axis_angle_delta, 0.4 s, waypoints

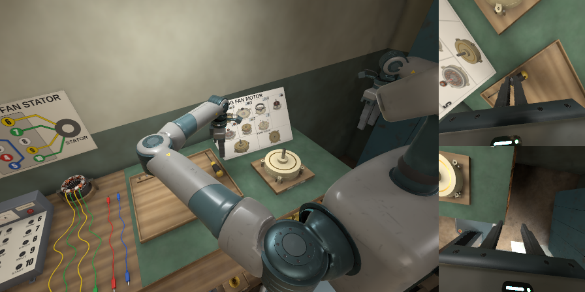R 398 -470 223, 0 0 -100, 0 -100 0, 52. L 663 102 111, 1 0 -100, -88 47 0, 10. Base. Camera -31 391 775, 72 -29 -63, -43 -90 -8

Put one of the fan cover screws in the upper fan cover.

right position: 0.0 0.0 -0.1
left position: -7.6 -15.9 0.5; rotation: -0.01 0.01 -1.00 15.4; gripper: 0.0
base: 0.0 0.0 0.0
